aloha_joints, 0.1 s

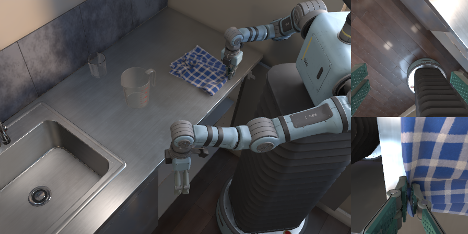R joints -11 42 121 41 -109 -25, 230 -357 936, -11 -6 -99, 71 -70 -4, 6. L joints 64 0 42 0 -106 0, 552 212 1056, 0 0 -100, 0 -100 0, 120. Torso joints 485. Camera 675 782 2090, -11 -61 -78, -99 13 4
[1.111, 0.000, 0.736, -0.001, -1.847, -0.001, 1.00, -0.188, 0.735, 2.104, 0.722, -1.908, -0.442, 0.05, 0.485]

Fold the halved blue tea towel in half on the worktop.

[1.111, 0.000, 0.736, -0.001, -1.847, -0.001, 1.00, -0.183, 0.731, 2.094, 0.723, -1.912, -0.449, 0.17, 0.485]
